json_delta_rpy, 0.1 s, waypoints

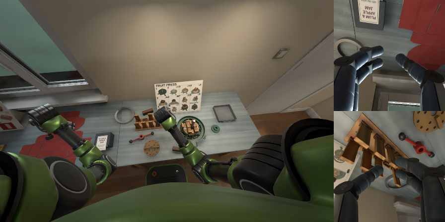R 473 12 210, 12 30 -95, -80 59 9, 20, tips 0 -19 145, 12 18 147, -12 18 147. L 417 564 314, 18 1 -98, -7 100 0, 20, tips 0 19 146, 12 -18 147, -12 -17 146. Base. Head -6 59. Camera 100 -5 950, 51 -5 -86, -10 -99 0

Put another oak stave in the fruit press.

{"right": {"position": {"x": 11.4, "y": 43.0, "z": 2.1}, "rotation": {"roll": -0.5, "pitch": 0.7, "yaw": 13.0}, "grip": 0.15, "thumb": {"thumb_x": 0.0, "thumb_y": -0.1, "thumb_z": 0.0}, "index": {"index_x": 0.0, "index_y": -0.1, "index_z": 0.0}, "middle": {"middle_x": 0.0, "middle_y": -0.7, "middle_z": -0.1}}, "left": {"position": {"x": 0.1, "y": 0.0, "z": 0.0}, "thumb": {"thumb_x": 0.0, "thumb_y": 0.0, "thumb_z": -0.6}, "index": {"index_x": 0.0, "index_y": -0.1, "index_z": -0.6}, "middle": {"middle_x": 0.0, "middle_y": -0.1, "middle_z": 0.0}}, "base": {"forward": 0.2, "left": 0.5, "turn_left": 0.0}, "head": {"pan": -0.2, "tilt": 0.1}}
